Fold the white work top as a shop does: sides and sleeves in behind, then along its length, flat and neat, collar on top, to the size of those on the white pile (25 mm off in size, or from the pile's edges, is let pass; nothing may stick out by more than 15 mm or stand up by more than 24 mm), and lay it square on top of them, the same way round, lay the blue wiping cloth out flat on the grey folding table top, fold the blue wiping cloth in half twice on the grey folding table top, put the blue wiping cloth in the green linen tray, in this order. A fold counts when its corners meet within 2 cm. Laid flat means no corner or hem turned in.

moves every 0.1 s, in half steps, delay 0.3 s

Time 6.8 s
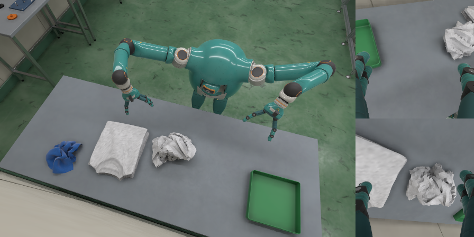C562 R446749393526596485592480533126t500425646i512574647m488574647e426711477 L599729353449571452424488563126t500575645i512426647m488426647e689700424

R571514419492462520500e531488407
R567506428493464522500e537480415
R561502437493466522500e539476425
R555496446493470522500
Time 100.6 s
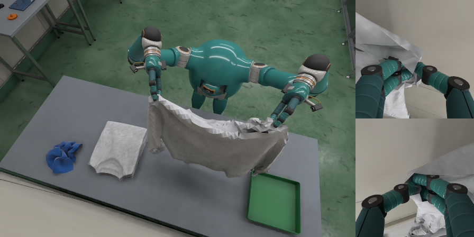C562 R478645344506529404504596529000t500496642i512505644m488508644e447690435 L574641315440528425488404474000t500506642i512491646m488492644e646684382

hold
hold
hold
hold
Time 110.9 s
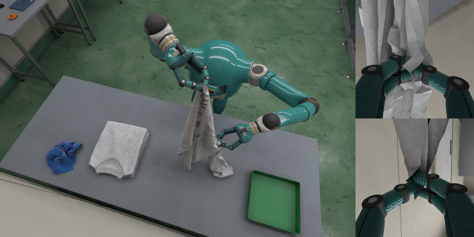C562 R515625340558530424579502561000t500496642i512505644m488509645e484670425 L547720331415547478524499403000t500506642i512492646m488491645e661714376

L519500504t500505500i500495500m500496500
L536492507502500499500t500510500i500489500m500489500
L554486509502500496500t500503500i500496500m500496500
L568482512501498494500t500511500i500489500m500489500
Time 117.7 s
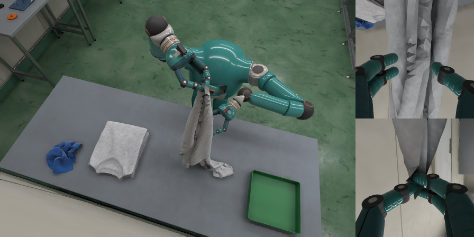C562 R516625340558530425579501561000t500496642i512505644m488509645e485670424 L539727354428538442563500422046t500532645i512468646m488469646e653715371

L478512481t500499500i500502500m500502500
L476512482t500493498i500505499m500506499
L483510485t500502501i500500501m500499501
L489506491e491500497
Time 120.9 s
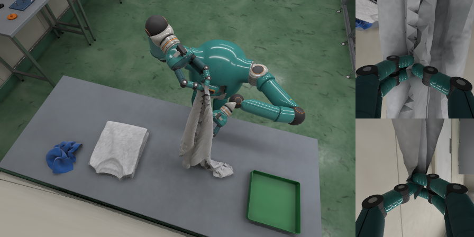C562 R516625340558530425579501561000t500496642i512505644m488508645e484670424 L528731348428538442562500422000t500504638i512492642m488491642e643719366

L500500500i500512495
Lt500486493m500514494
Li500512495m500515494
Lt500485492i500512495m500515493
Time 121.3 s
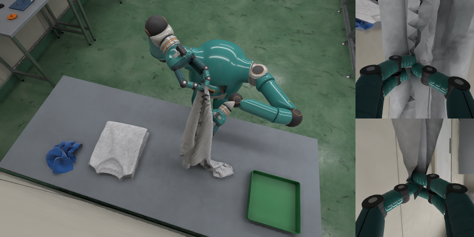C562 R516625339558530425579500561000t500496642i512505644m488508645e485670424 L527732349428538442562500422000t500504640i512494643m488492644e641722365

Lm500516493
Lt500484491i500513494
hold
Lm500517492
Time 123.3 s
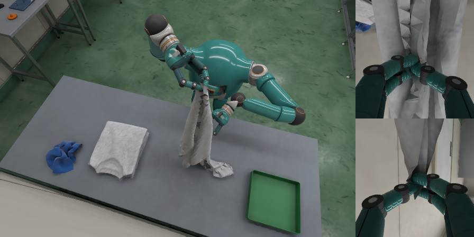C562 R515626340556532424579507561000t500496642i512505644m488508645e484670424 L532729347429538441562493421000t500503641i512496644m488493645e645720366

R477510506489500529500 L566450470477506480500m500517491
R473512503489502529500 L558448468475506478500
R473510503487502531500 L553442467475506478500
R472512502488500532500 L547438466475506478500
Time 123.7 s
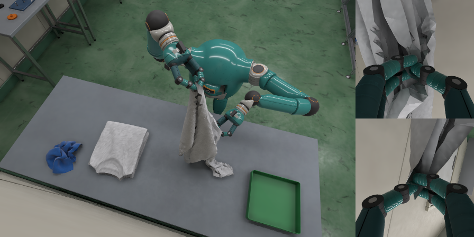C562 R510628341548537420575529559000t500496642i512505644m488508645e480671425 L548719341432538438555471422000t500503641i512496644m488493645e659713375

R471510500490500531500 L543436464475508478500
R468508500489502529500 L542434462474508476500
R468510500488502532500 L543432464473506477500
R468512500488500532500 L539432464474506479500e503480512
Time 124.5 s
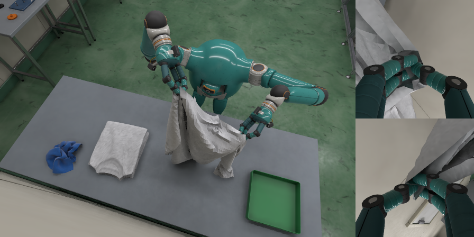C562 R497633341529539413553570549000t500497642i512505644m488508645e470675427 L568692326437536431531430436000t500502641i512498643m488493645e669704385

R464518497488500532500 L508416473474506479500
R463518496488502532500 L505416475473506477500
R464518497487502531500 L504418473473506477500
R464520497487500531500 L504418473475506478500e458466492
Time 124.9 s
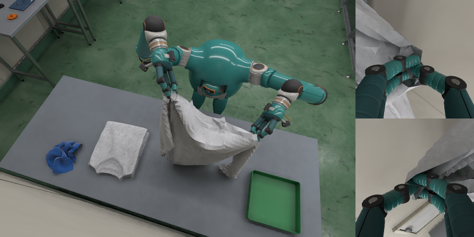C562 R490637340519536409535584541000t500497642i512505644m488508645e463679428 L572675319440533427515415449000t500502641i512499643m488493645e664701384

R463522499490500531500 L503418476475506478500
R464520497489502529500 L503420476474506479500
R473514499490502524500 L504432481479504483500
R480512499493500519500 L504452485484504487500
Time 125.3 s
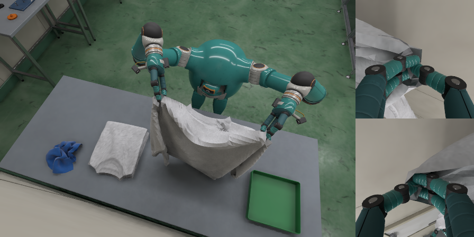C562 R481641339510531405514594532000t500497642i512505644m488508645e456684430 L573657313441530425497406465000t500502641i512499643m488493645e656694380

R488504501i500486493 L502474492
R497502499499500503500
hold
hold
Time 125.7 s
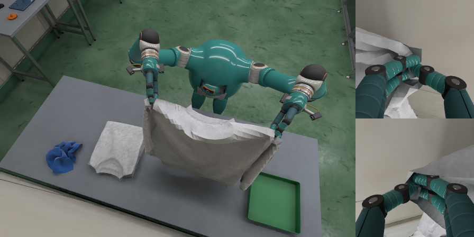C562 R476644339505526404498597526000t500497641i512505644m488508645e450689433 L574644309441526423485404479000t500502641i512499643m488493645e647688380

hold
hold
hold
hold
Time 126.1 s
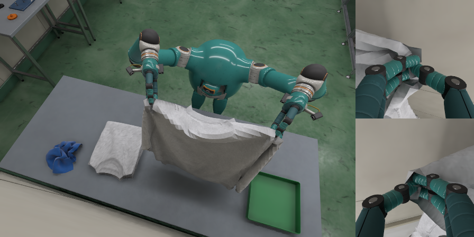C562 R476644339505526404498597526000t500497641i512505644m488508645e450689433 L574644309441526423485403479000t500502641i512499643m488493645e646687380

hold
hold
hold
hold
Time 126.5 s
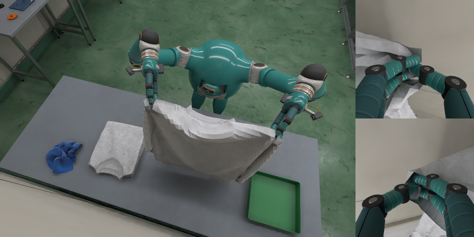C562 R476644339505526404498597526000t500497641i512505644m488508645e450689433 L574644309442526423485403479000t500502641i512499643m488493645e646688380

hold
hold
hold
hold
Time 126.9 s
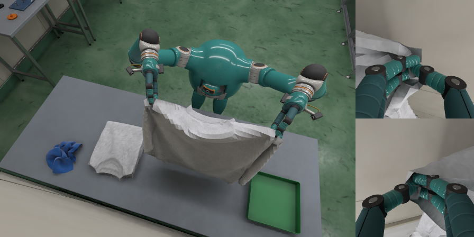C562 R476644339505526404498597526000t500497641i512505644m488508645e450689433 L574644309442526423485403479000t500502641i512499643m488493645e646688380

hold
hold
hold
hold
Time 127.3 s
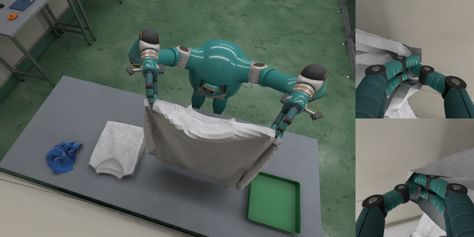C562 R476644339505526404498597526000t500497641i512505644m488508645e450689433 L574644309442526423485403479000t500502641i512499643m488493645e646688380

hold
hold
hold
hold
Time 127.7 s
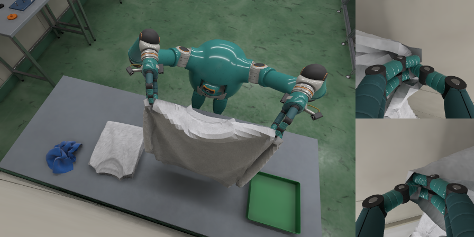C562 R476644339505526404498597526000t500497641i512505644m488508645e450689433 L574644309442526423485403479000t500502641i512499643m488493645e646688380

hold
hold
hold
hold
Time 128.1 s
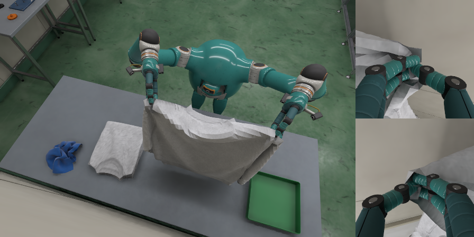C562 R476644339505526404498597526000t500497641i512505644m488508645e450689433 L574644309442526423485403479000t500502641i512499643m488493645e646688380

hold
hold
hold
hold
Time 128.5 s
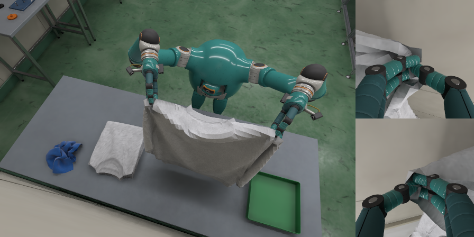C562 R476644339505526404498597526000t500497641i512505644m488508645e450689433 L574644309442526423485403479000t500502641i512499643m488493645e646688380

hold
hold
hold
hold
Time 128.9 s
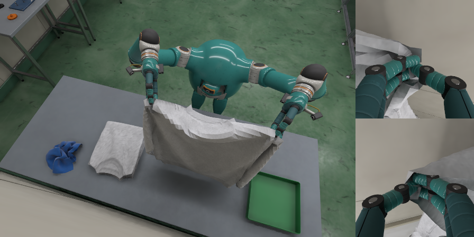C562 R476644339505526404498597526000t500497641i512505644m488508645e450689433 L574644309442526423485403479000t500502641i512499643m488493645e646688380

hold
hold
hold
hold
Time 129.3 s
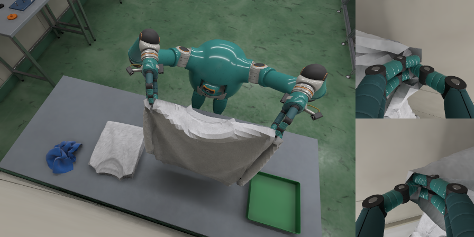C562 R476644339505526404498597526000t500497641i512505644m488508645e450689433 L574644309442526423485403479000t500502641i512499643m488493645e646688380

hold
hold
hold
hold
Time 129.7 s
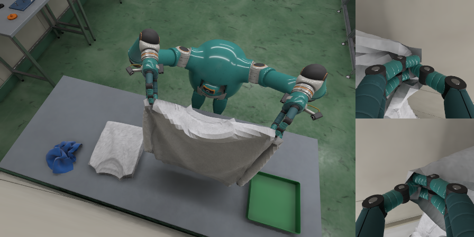C562 R476644339505526404498597526000t500497641i512505644m488508645e450689433 L574644309442526423485403479000t500502641i512499643m488493645e646688380

hold
hold
hold
hold
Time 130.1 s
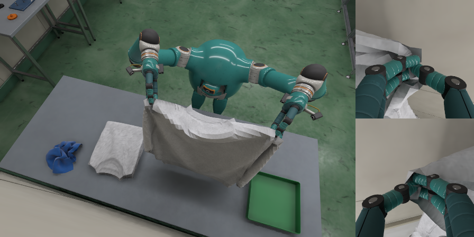C562 R476644339505526404498597526000t500497641i512505644m488508645e450689433 L574644309442526423485403479000t500502641i512499643m488493645e646688380

hold
hold
hold
hold
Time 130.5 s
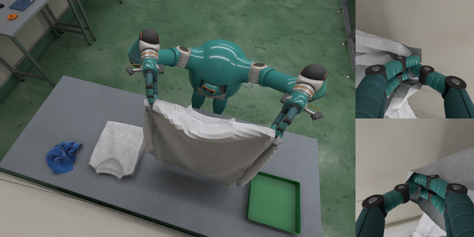C562 R476644339505526404498597526000t500497641i512505644m488508645e450689433 L574644309442526423485403479000t500502641i512499643m488493645e646688380

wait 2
R495500489497500499500 L497500488496500501500
R490502475496500501500 L492502474495500503500
R486506458493500500500 L488506457495500503500
R483508446490500499500 L486506447493500504500
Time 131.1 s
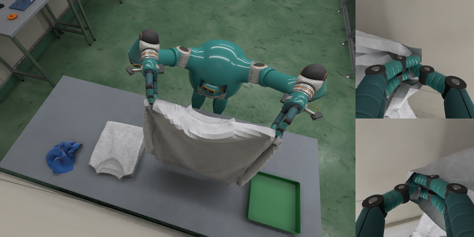C562 R476644339505526404498597526000t500497641i512505644m488508645e450689433 L574644309441526423485403479000t500502641i512499643m488493645e646688380

R481508443490500499500 L482508442492500506500
R481506443490500499500 L482508442492500506500
R481510443490500499500 L484508444492500506500
R479512444490500499500 L484510444491500508500
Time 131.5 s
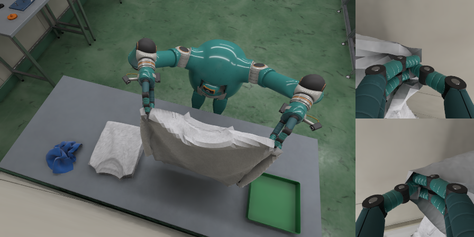C562 R472645329505520402499598520000t500497641i512505644m488508645e451691430 L571645299441521422488402484000t500502641i512499643m488493645e643689377

R480514446488502501500 L484514444491498508500
R483518446488502501500 L485518445490498507500
R483520446487500499500 L483520446490500507500
R486522447487500499500 L484522448490500507500
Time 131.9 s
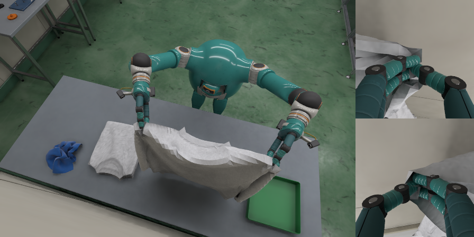C562 R468647317505514401499599514000t500497641i512505644m488508645e454694424 L567647287440513421493401489000t500501641i512499642m488493645e637692373

R485524452488500501500 L485524452490500507500
R488526460488500501500 L489526462490500507500
R493528476 L492528477
R496532491 L498530489
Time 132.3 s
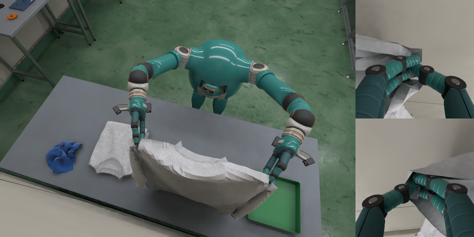C562 R465652305505505400500600505000t500497641i512505644m488508645e457698419 L564652275440505420497400496000t500501641i512500642m488493645e631696370

R500534507503500501500 L502534503503500498500
R504538517506500501500 L506538516505500497500
R508536526507500500500m500483492 L508538526505500497500
R511536531507500500500 L511534534505500497500e550508510
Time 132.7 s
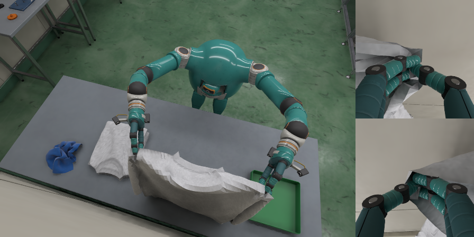C562 R463658300505501400499600501000t500497641i512505644m488508645e456703417 L562658270440501420499400499000t500501641i512500642m488493645e630701367

R512532540510500501500 L514532542508500494500
R515530548510500501500 L515528548510500493500
R518524555510500501500 L517526554508500494500
R518530558512500499500 L516530556510500493500
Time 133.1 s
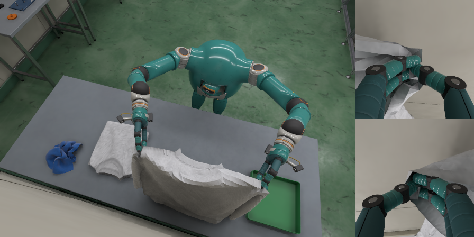C562 R465667306505507400499600507000t500497641i512505644m488508645e450708421 L564667276440506420496400495000t500501641i512500642m488493645e639704369

R518530558513498501500 L518530558509502492500
R519530557513498501500 L519530560509502492500
R520534559513500501500 L519534560510500493500
R520536561513500501500 L519536560512500492500
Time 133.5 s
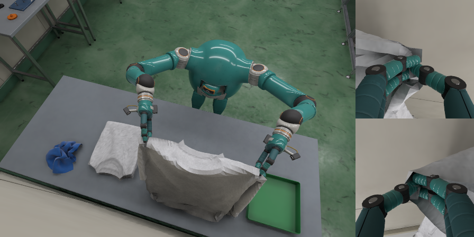C562 R469673318504514401499599514000t500497641i512505644m488508645e442710428 L568673288441514421492401488000t500501641i512500642m488493645e650705373

R517538561516500502500 L519538560512500489500
R517540561517500500500e481492539 L520538561512502489500e537492530
R520542561517498500500 L518540563513502491500
R520544561517498500500 L518542563515500490500
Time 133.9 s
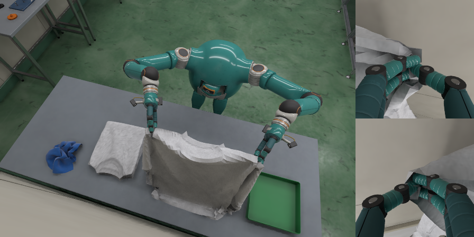C562 R473681331504523403498597523000t500497641i512505644m488508645e437711437 L572681301442523422486403481000t500501641i512500642m488493645e660706378

R520544561517500500500 L518544563515500490500
R520542561517500500500 L520542561512500489500
R520542561517500500500 L521544560514500488500t500484491
R520542561517500500500 L520544561515500490500
